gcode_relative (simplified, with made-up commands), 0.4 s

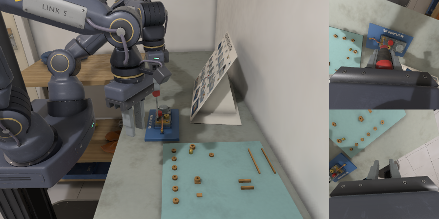R 408 -276 1046, 0 0 -100, -49 -87 0, 26. L 439 16 1031, 1 1 -100, -19 98 0, 29. Base. Camera 498 -761 1350, -4 88 -47, 100 2 -4

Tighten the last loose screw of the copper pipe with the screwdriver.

T2 G91 G1 X-0.1 Y-1.4 Z2.8 A0.0 B0.3 C-36.7 S1.4
